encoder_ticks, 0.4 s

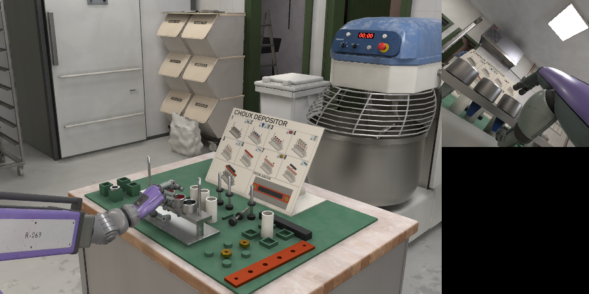R joints -28 65 39 -135 -46 139, 696 220 996, 88 -6 -46, 46 -3 89, 75, tips 15 3 122, 24 93 122, 6 93 123, -9 32 78, -19 32 71. Torso joints 712. Base. Camera -36 -784 1550, 65 70 -30, 74 -68 0
1733,2786,39,517,1523,3631,75,15,3,122,24,93,122,6,93,123,-9,32,78,-19,32,71,712,0,0,2048

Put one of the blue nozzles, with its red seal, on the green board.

1739,2713,83,360,1327,3763,76,15,2,122,24,93,123,6,93,123,-9,32,78,-18,33,70,712,0,0,2048
